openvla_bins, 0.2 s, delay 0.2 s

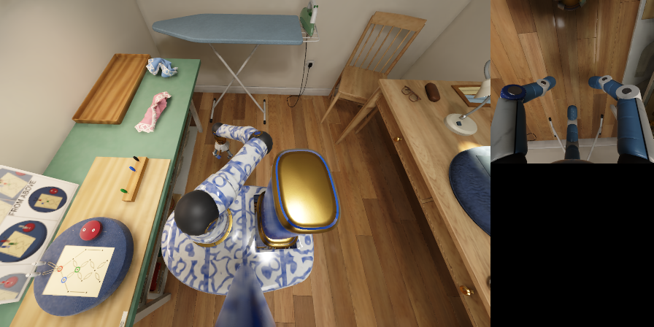R -139 -63 1099, 0 46 89, -80 -54 27, 59, tips 0 -37 147, 32 19 147, -33 19 147. Base. Head -92 63. Camera 1524, 0 -45 -89

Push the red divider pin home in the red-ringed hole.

128 128 128 128 128 128 106 128 128 128 128 128 128 128 128 128 128 128 128 128 128
